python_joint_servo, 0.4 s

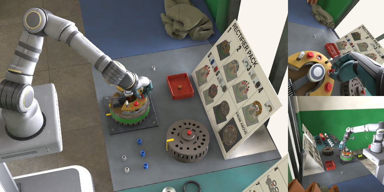R joints 120 -48 89 117 90 66 -85, 491 -25 115, 0 0 -100, 94 34 0, 8, tips 13 30 104, 19 51 105, 5 49 105. Torso joints 495. Base. Camera 315 -1001 1279, 12 64 -76, 98 -21 -2
arm.servo_j([2.102, -0.837, 1.549, 2.039, 1.563, 1.144, -1.492])
arm.gripper.move(0.008)
arm.move_thumb(0.013, 0.030, 0.104)
arm.move_index(0.019, 0.051, 0.105)
arm.move_middle(0.005, 0.049, 0.105)
torso.move(0.495)
base.move(0.000, 0.000, 0.000)

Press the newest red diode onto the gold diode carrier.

arm.servo_j([2.113, -0.835, 1.566, 2.041, 1.569, 1.145, -1.496])
arm.gripper.move(0.000)
arm.move_thumb(0.014, 0.038, 0.101)
arm.move_index(0.018, 0.044, 0.103)
arm.move_middle(0.005, 0.046, 0.103)
